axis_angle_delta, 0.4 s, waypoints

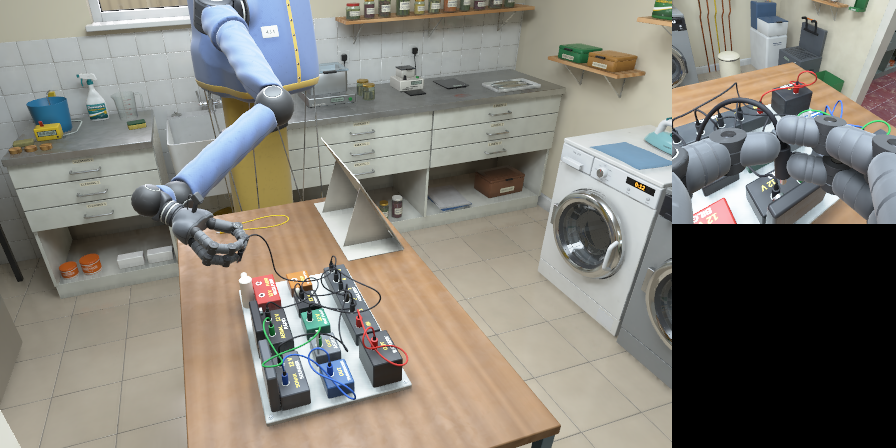R 939 -691 252, 81 45 -37, 50 -87 4, 1, tips 0 -15 159, 15 4 160, -15 13 161. Base. Camera 1839 -1127 871, -68 55 -50, 64 77 -3

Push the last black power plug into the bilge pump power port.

position: -3.3 5.2 -5.3; rotation: 0.91 -0.41 -0.06 14.0; gripper: 0.0; thumb: 0.0 1.3 -0.8; index: 0.0 -0.9 -0.5; middle: 0.0 -1.2 -0.6
base: 0.0 0.0 0.0
